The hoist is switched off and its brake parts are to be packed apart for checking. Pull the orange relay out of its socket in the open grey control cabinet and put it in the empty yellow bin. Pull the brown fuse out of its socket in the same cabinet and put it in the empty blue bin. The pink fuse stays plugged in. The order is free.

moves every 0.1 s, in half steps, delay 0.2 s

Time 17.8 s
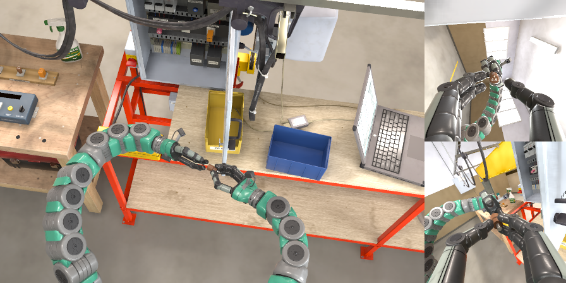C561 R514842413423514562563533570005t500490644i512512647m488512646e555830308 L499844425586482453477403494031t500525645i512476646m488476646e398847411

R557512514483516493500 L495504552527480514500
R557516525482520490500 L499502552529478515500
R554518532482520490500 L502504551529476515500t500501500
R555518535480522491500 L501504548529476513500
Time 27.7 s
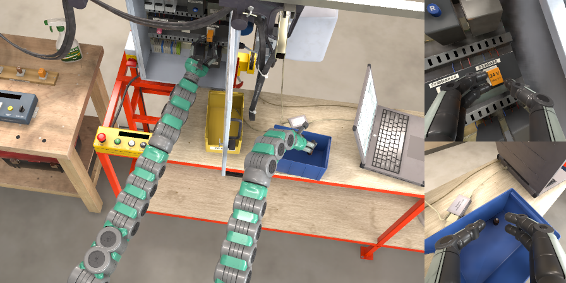C561 R604903476558572539565488425034t500474645i512525646m488525646e540862393 L506853558539472587588540474025t500524646i512479647m488486647e453893443

R483454449508486501500t500494500i500506500m500506500e473436427 Lm500505500
R482464440506488502500t500495500i500505500m500506500e461436435 Lt500497499i500504499m500502499
R479468432503490503500t500495500i500504500e455434439 Lt500495499m500502499
R478470430502492505500t500494500i500506500m500506500 Li500504499m500502498
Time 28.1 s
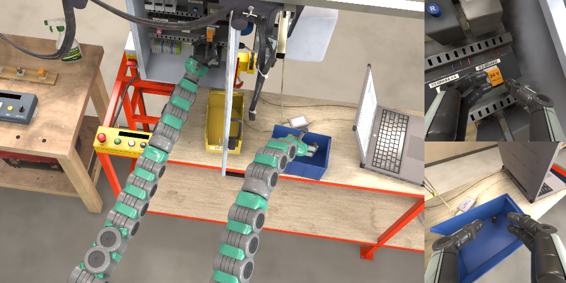C561 R600892467554568550573492432043t500470645i512529646m488529647e536847377 L506853558539472587588540474023t500524646i512479647m488489647e453893443

R478472430501494507500 L500500500t500495499m500503498
R477476431501494507500t500493500i500508500m500507500 Li500504499m500505498
R479478437499496506500t500496500i500504500m500504500 L500500500t500495498i500505498
R482482442498496506500t500493500i500507500m500507500 Lt500494498
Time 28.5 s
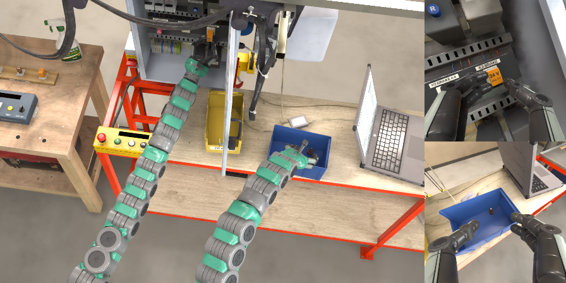C561 R596887452548568555577496437054t500464645i512535646m488535647e527833364 L506853558539472587588540473021t500523645i512480647m488489646e453893442

R486484452498496506500t500496500i500504500m500504500
R488488462498496504500t500495500i500505500m500506500 Li500505499
R491490474499498502500
hold
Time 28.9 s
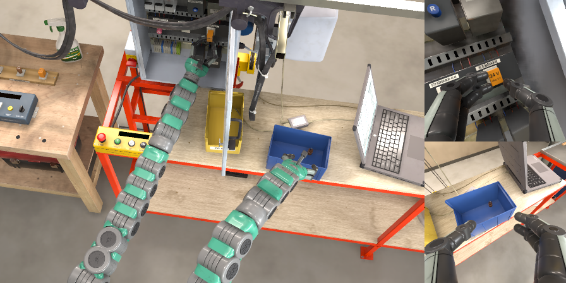C561 R592883441544569557580499439067t500457645i512541646m488541647e523825353 L506853558539472587588540474020t500522645i512480646m488489646e453893442

R499502497m500501500
hold
hold
Lt500493498i500506498m500506498
Lt500489496i500510497m500509496
